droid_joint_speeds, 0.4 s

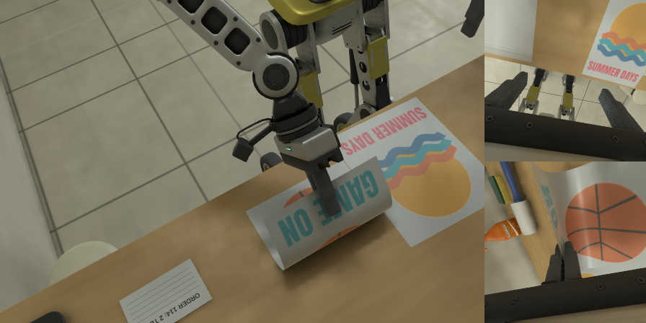R joints -24 117 1 116 -127 25 -20, 498 -390 84, 71 0 -71, -71 1 -71, 2. L joints 125 9 -106 88 -55 83 -108, 403 -20 194, 0 0 -100, 0 -100 0, 110. Torso joints 417. Camera 699 -590 654, -50 19 -84, 48 87 -9

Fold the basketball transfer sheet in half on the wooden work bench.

[0.02, -0.21, -0.04, 0.09, -0.23, 0.11, 0.04, 1.00, 0.00, -0.01, 0.00, 0.00, 0.00, 0.00, 0.00, 0.00, 0.000]
